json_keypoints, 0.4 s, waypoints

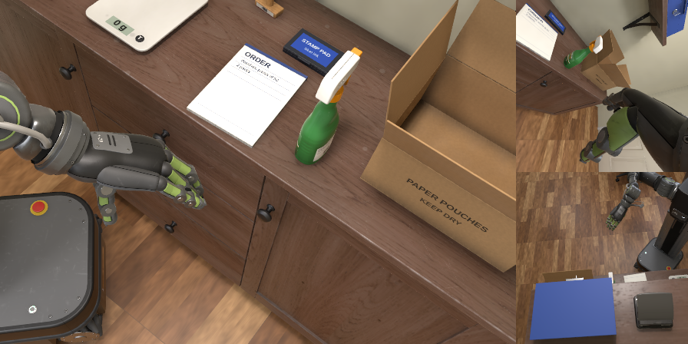R 419 -277 244, 16 -32 -93, 97 21 10, 83, tips 16 -2 113, 25 100 110, 7 102 114, -11 102 110, -29 98 91. Camera 447 -567 805, 16 49 -86, 98 -15 10
{"arm": {"points": [398.9, -238.4, 356.2, 368.2, -287.7, 239.2, 468.9, -266.0, 249.4], "thumb": [16.1, -2.0, 113.3], "index": [25.1, 100.2, 109.7], "middle": [6.5, 102.2, 114.3], "ring": [-11.5, 101.9, 110.0], "little": [-29.3, 97.5, 90.9]}}

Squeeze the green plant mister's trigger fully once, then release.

{"arm": {"points": [447.7, -58.2, 316.6, 447.6, -149.7, 223.3, 539.5, -103.6, 235.4]}}
